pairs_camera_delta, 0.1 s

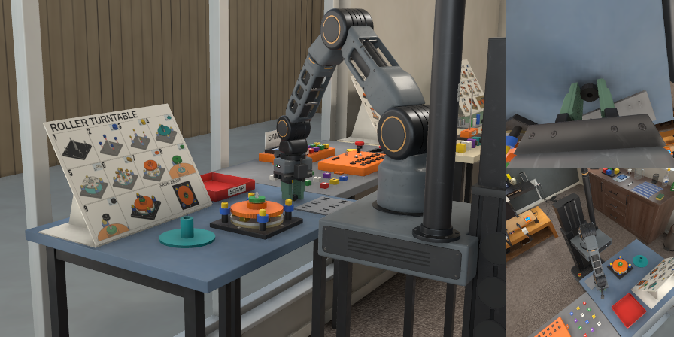R 110 73 1904, 0 98 21, 86 -11 50, 27. Base. Camera 496, 0 -98 -22

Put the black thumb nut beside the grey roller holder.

position x=+0 y=+0 z=+0 rotation rx=+0.0 ry=+0.0 rz=+0.0 grip=+15
